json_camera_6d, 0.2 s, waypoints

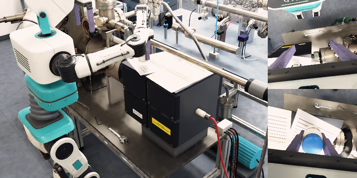R 54 -185 1740, 5 84 53, -62 -39 68, 59. L -255 -328 1626, 6 84 54, -62 -39 68, 128. Camera 1338, -5 -84 -54
{"right": {"position": [0.054, -0.185, 1.740], "rotation": [-0.782, 0.367, -0.504, -0.621, -0.391, 0.679], "gripper": 0.059}, "left": {"position": [-0.255, -0.328, 1.626], "rotation": [-0.781, 0.372, -0.501, -0.622, -0.391, 0.679], "gripper": 0.128}}

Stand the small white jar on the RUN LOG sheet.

{"right": {"position": [0.058, -0.181, 1.752], "rotation": [-0.782, 0.371, -0.501, -0.621, -0.391, 0.679], "gripper": 0.049}, "left": {"position": [-0.255, -0.328, 1.626], "rotation": [-0.781, 0.371, -0.502, -0.622, -0.390, 0.679], "gripper": 0.128}}
